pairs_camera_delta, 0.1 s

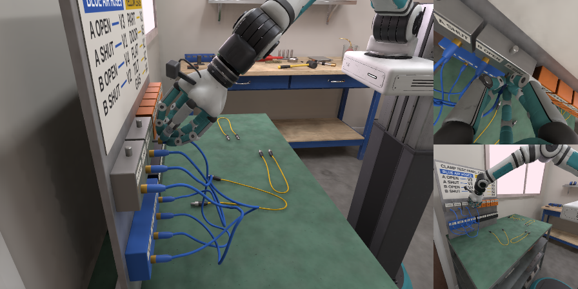R -98 -23 569, -67 69 28, 14 -24 96, 10, tips 0 -12 147, 12 -4 147, 7 10 147, -6 13 148, -14 -7 148. Base. Camera 520, 1 -90 -45

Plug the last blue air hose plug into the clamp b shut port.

position x=-1 y=+1 z=+0 grip=-4 thumb thumb_x=+0 thumb_y=+1 thumb_z=+0 index index_x=-1 index_y=+0 index_z=+0 middle middle_x=+0 middle_y=+0 middle_z=+0 ring ring_x=-2 ring_y=-17 ring_z=-7 little little_x=+10 little_y=+15 little_z=-8 | base forward=+0 left=+0 turn_left=+0.0
